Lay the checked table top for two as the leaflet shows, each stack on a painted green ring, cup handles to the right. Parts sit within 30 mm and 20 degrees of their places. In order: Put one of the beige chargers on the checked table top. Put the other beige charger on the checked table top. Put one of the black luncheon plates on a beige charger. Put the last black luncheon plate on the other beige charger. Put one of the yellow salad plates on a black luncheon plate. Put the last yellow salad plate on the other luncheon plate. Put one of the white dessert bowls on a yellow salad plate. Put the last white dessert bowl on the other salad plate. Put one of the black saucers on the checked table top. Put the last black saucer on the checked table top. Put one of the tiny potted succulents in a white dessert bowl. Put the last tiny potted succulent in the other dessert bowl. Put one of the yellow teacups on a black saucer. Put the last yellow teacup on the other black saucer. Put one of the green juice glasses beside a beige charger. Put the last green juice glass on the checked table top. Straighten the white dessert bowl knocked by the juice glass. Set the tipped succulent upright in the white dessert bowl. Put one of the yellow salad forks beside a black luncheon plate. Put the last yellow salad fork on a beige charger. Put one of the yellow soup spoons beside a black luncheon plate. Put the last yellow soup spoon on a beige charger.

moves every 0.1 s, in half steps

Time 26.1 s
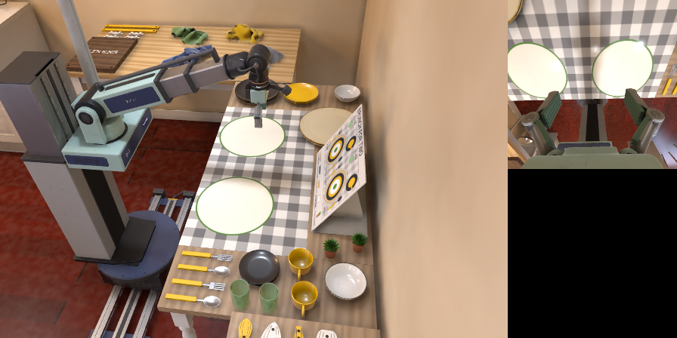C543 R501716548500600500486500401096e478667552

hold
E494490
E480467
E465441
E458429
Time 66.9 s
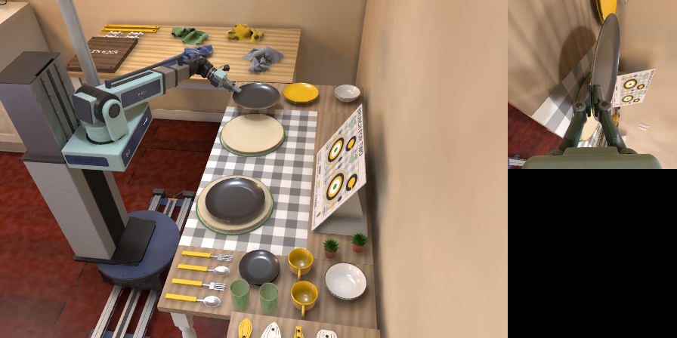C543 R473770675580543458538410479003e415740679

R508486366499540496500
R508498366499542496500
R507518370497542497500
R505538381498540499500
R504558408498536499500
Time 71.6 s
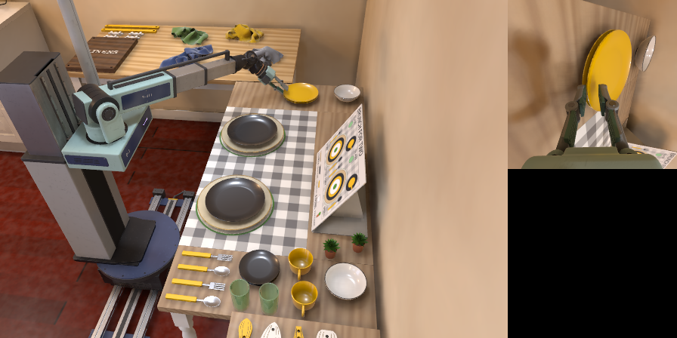C543 R529781695573567488566426490020e468739685

R508500498
hold
hold
R502502500500500500480
hold
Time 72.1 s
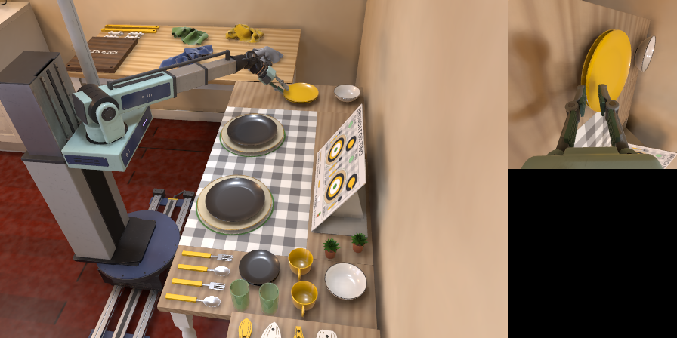C543 R529781695573567489567426490016e469739685

hold
hold
R500498500
R496494501499500496500
R490490502500500494500
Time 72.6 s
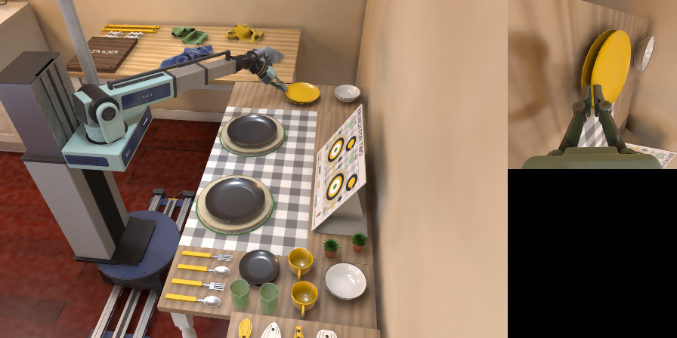C543 R529780695574566488565425490003e469739685

R482488502499500488500
R474490504498500484500
R470492505497500480500
R468496506497500480500
R474498504498500484500
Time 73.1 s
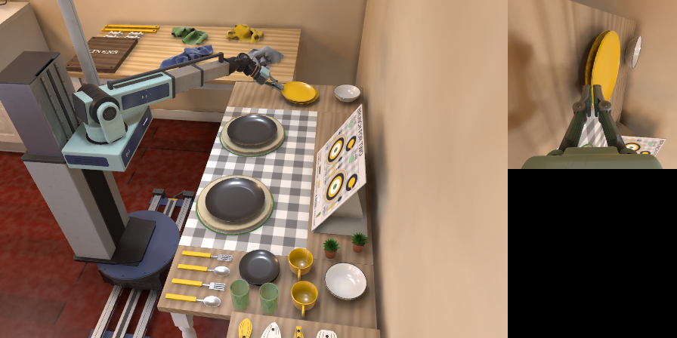C543 R524779696582556487556417491003e461742686

R482498502499500488500
R490502501
R496504501499500496514
R498506500
hold
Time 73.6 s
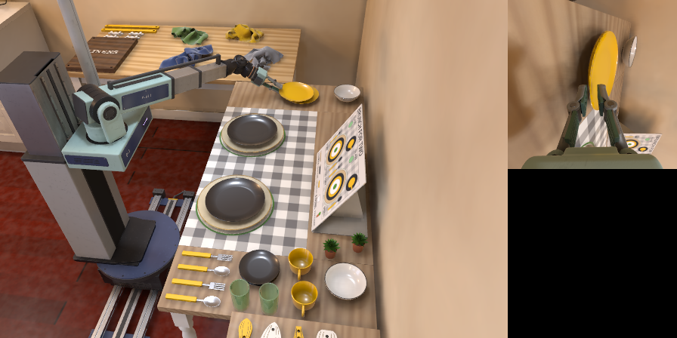C543 R522779696584553487552415492020e457744686

hold
hold
R504502499
R510506498
R514508499
R516508498
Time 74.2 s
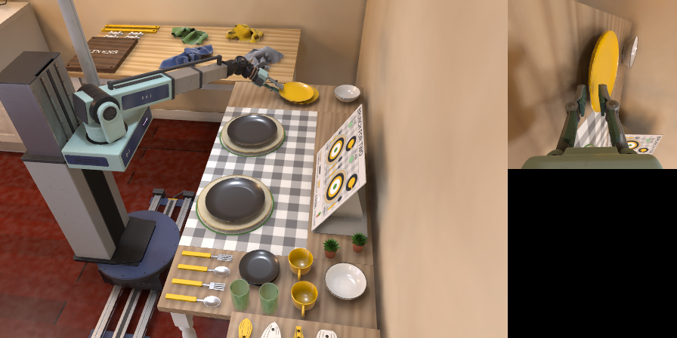C543 R524781696584553487552415492020e458745686

R512504499
R510502498
hold
hold
R500500500500500500480
hold
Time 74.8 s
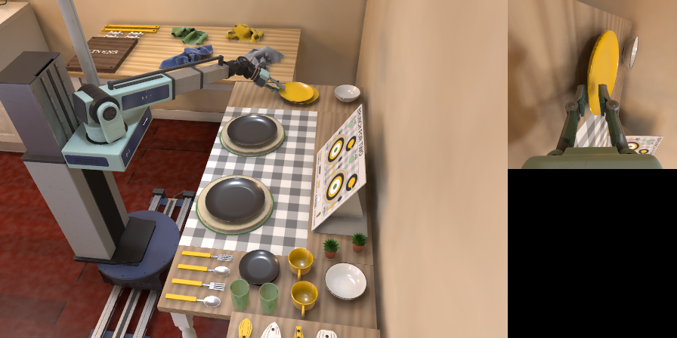C543 R525781696584553487552415492020e460746686

hold
hold
hold
hold
R500496500
R498486500499500496500
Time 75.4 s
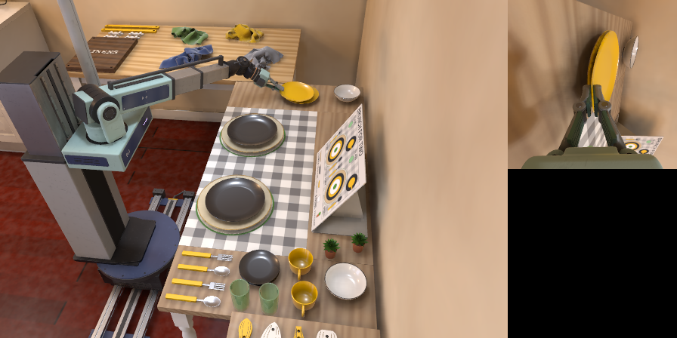C543 R525781696584553487553415492003e460746686

R494472501498500492500
R488454501499500486500
R486444501498500484500
R490454501499500486500
R494474501
